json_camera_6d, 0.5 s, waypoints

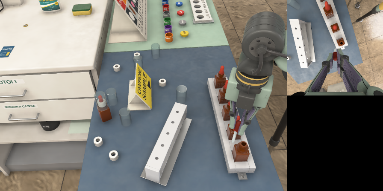R 231 67 647, 7 70 71, 92 24 -32, 10. Base. Camera 715, -8 -70 -71
{"arm": {"position": [0.231, 0.067, 0.647], "rotation": [0.394, -0.671, 0.628, 0.916, 0.236, -0.324], "gripper": 0.010}, "base": [0.000, 0.000, 0.000]}

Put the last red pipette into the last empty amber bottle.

{"arm": {"position": [0.265, 0.073, 0.655], "rotation": [0.394, -0.677, 0.622, 0.916, 0.232, -0.327], "gripper": 0.007}, "base": [0.000, 0.000, 0.000]}
